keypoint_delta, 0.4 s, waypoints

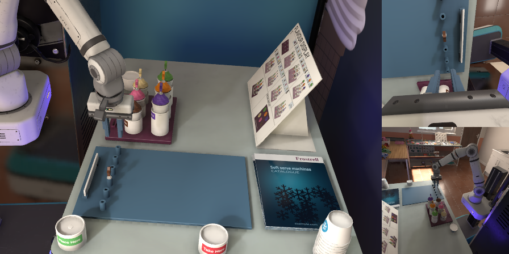R -168 712 975, 1 98 18, -100 0 4, 24. Camera 853, 3 57 82, 100 -6 0

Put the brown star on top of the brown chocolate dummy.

R492540434499501499499501499
